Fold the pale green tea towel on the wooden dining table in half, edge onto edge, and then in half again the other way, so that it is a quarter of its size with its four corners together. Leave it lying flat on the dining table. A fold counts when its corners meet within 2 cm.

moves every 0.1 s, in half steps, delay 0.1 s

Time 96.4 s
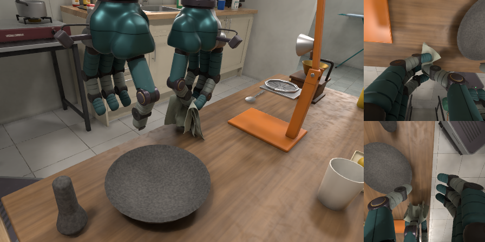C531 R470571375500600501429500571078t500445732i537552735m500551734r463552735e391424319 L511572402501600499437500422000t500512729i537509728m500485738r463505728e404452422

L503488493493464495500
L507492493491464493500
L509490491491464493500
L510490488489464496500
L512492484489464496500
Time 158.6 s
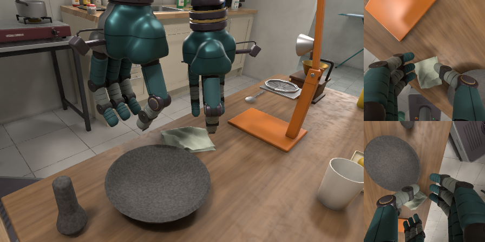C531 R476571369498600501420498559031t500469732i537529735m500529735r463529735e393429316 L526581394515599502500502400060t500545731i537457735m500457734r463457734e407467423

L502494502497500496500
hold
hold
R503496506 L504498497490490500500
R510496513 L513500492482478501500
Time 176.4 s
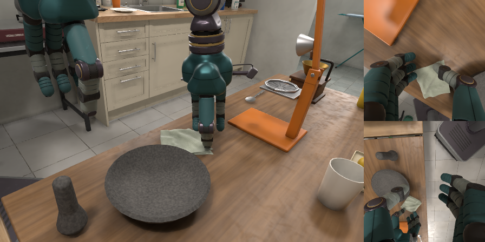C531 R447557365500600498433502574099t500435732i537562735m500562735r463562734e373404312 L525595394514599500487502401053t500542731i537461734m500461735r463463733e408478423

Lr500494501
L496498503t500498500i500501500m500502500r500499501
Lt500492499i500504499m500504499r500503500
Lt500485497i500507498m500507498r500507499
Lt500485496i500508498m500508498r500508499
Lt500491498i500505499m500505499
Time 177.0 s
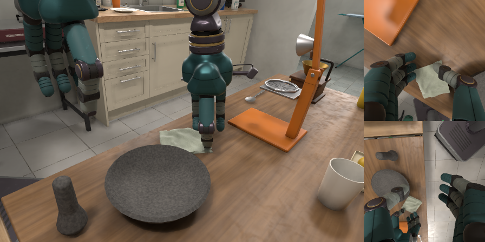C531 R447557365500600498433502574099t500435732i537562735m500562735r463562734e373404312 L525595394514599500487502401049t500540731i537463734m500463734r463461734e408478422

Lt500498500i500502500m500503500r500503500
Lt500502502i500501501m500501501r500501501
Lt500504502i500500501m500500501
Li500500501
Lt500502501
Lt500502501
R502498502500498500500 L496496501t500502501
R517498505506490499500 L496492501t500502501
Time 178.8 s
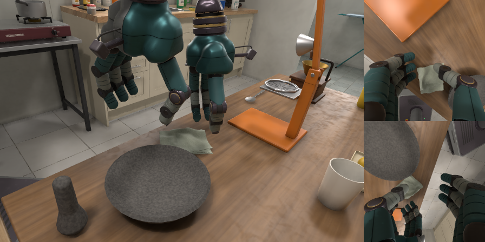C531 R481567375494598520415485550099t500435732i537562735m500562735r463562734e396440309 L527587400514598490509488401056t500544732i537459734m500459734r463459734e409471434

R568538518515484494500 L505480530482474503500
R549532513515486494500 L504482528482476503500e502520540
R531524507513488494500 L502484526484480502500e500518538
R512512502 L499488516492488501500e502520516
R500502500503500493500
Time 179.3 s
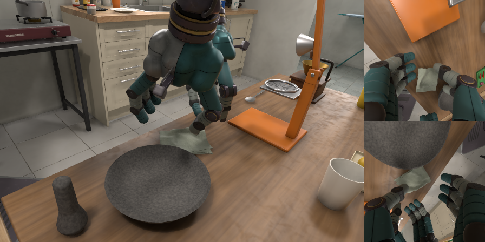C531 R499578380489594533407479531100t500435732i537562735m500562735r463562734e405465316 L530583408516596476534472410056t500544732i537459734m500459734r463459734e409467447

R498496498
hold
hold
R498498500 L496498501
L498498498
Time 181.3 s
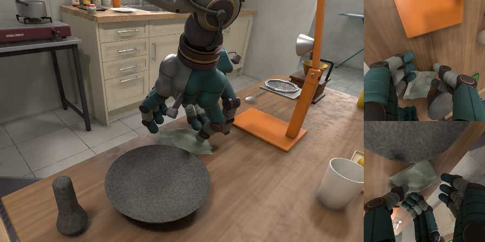C531 R504590389491593534407480530100t500435732i537562735m500562735r463562734e409477326 L530592400522593470546463419056t500544732i537459734m500459734r463459734e409468448

R498506500
Lr500498501
R496500499
hold
Lr500498501
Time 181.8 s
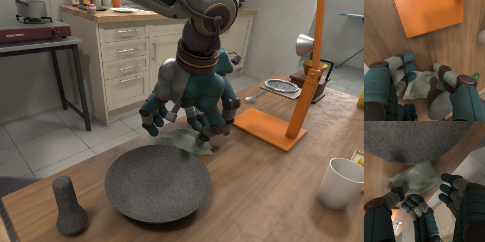C531 R504593390492594534407481531099t500435732i537562735m500562735r463562734e409477325 L530592400522593470546463419056t500544732i537459734m500459734r463460734e409469447

R498498498500500502500 Lr500497501
L496502501
Rt500498500 L496504501
R495498497
R495498495 Lr500496501
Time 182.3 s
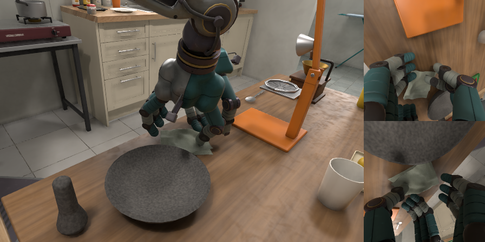C531 R504593389492594534407481530099t500435732i537562735m500562735r463562734e409478326 L530592400522593470546463419056t500544732i537459734m500459734r463461734e409469447

R496498488
R498498486 L498502498r500495502
R498498484
R498498484 Lr500494502
R498498484t500499501
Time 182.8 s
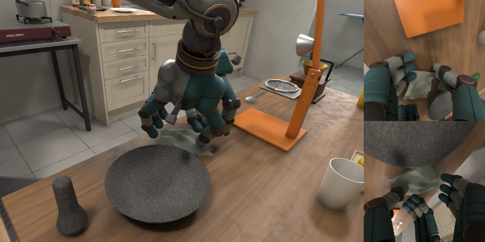C531 R504593387492594534407481530100t500434732i537562735m500562735r463562734e408477324 L530592400522593470546463419056t500544732i537459734m500459734r463460734e409469447

R496498486
R496498490 Lr500494502
R497498492
Rt500498500 Lr500493502
hold
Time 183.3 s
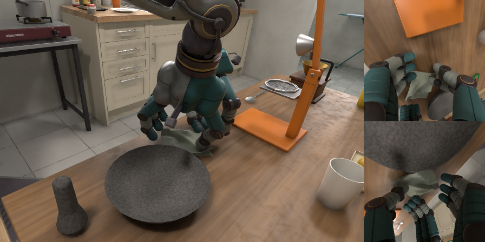C531 R504593384492593535407481530099t500435732i537562735m500562735r463562734e408477322 L530592400522593470546463419056t500544732i537459734m500459734r463460734e409469447

hold
L496498501
L496492501r500492502
L496486503
L497478505
R496494499t500498499 L497466509r500499500
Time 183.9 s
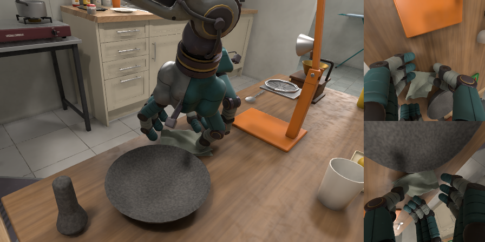C531 R504593384492594535407481530100t500435732i537562735m500562735r463562734e408477322 L530591400522593470546463419056t500544732i537459734m500459734r463455736e409468448

R496490499 L500456516r500504499
R496482501 L504452526504498501500r500506498
R496472501t500501500 L507454531507496505500
R495458497 L511458531509496505500
R496444490e498488498 L513466528509496505500r500501500
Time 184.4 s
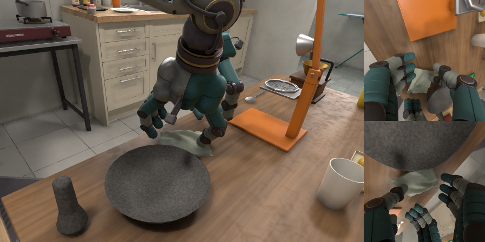C531 R504591384492594534407481531101t500433731i537562735m500562735r463562734e408475321 L531582404523593472547464419056t500544732i537459734m500459734r463457735e408462449

R493436483e496482490 L512474522507496505500
R490436477e494480489 L506478515505496503500
R490444475 L501488508
R489456479 L501490504502498500500
R490476489
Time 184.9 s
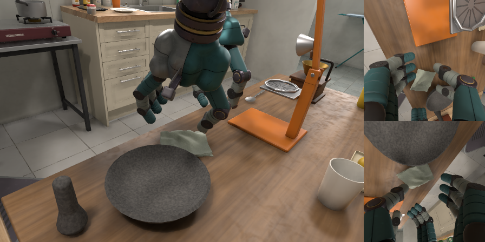C531 R503575379493594534407481531100t500434732i537562735m500562735r463562734e405465315 L535575411519596478551471419056t500544732i537459734m500459734r463459734e409467444

R495492497
L496498503
hold
hold
hold
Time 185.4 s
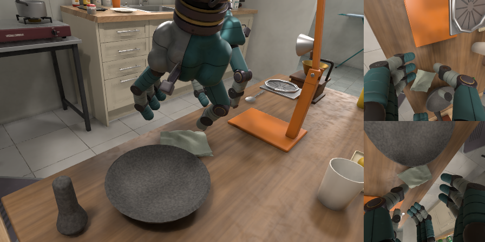C531 R502572377492593535407480531100t500434732i537562735m500562735r463562734e405463314 L535575411519596479552472419056t500544732i537459734m500459734r463459734e409467444

R496496503
R494496503 L492494503
hold
hold
hold
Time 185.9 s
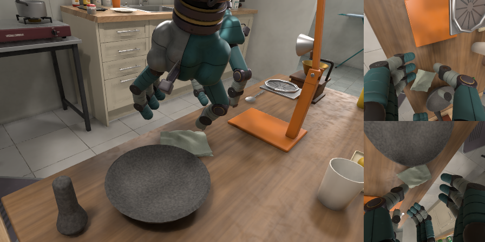C531 R501572378492593534407480531100t500434732i537562735m500562735r463562734e405463314 L535574411520596479552472419056t500544732i537459734m500459734r463459734e409466444

hold
R484480499494506499500 L493490505t500506500i500494500m500495500r500495500
R463464494488510500500 L487482510t500511500i500489500m500489500r500489500
R437446488486514498500 L482470517t500516500i500484500m500484500r500484500
R418444482484514499500 L479462521t500518500i500483500m500483500r500483500
R422454482486512500500 L481466521t500513500
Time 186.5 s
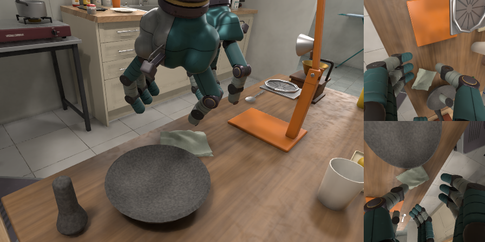C531 R495567376495596528409484539100t500434732i537562735m500562735r463562734e400449309 L533572413519596479552472419075t500553732i537449734m500449735r463449735e408461447

R437468486488508502500 L482472517
R448476488491508505500 L486478514
R445476486491508505500 L488476516
R427472483486510504500 L485468519
R406470480482514503500 L481462521
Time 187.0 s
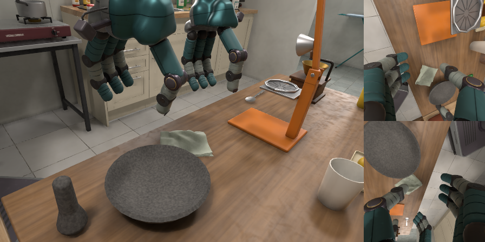C531 R477559372499598518414490550100t500434732i537562735m500562735r463562734e388427304 L530565418520596479552471419099t500565732i537437734m500438735r463438735e405451452

R402472481482516501500 L481468519
R410478480482514503500 L486478514
R433488484485512504500
R454494489489508506500
R477496494493504505500 L498500498
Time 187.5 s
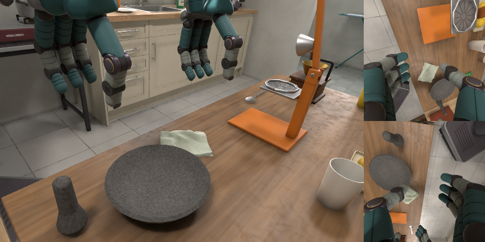C531 R454553366503600503422500563100t500434732i537562735m500562735r463562734e374407307 L527558422520596479552471420099t500565732i537437734m500438735r463438735e402444455

R491496497
hold
hold
hold
R500496500
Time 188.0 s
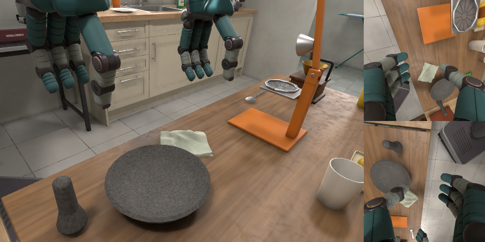C531 R451553365501600500423500564100t500434732i537562735m500562735r463562734e374406308 L527559422520596479552471419099t500565732i537437734m500438735r463438735e402444455

L498496500
R502496500 L500498500
hold
hold
L498494500
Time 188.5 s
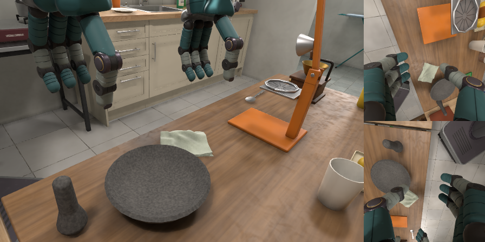C531 R452553365500600500423500564100t500434732i537562735m500562735r463562734e374406308 L527559422519596479552472419099t500565732i537437734m500438735r463438735e403445455

hold
hold
hold
hold
hold
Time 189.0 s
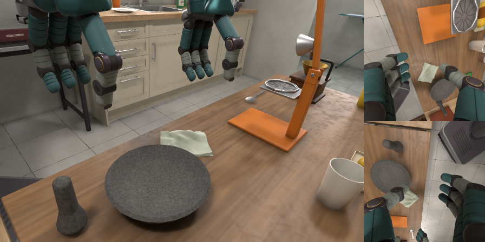C531 R452553365500600500423500564100t500434732i537562735m500562735r463562734e374406308 L527559422519596479552472419099t500565732i537437734m500438735r463438735e403445455

hold
hold
hold
hold
hold
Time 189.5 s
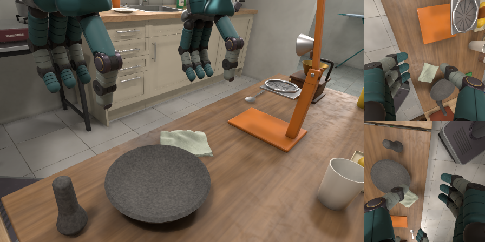C531 R452553365500600500423500564100t500434732i537562735m500562735r463562734e374406308 L527559422519596479552472419099t500565732i537437734m500438735r463438735e403445455

done
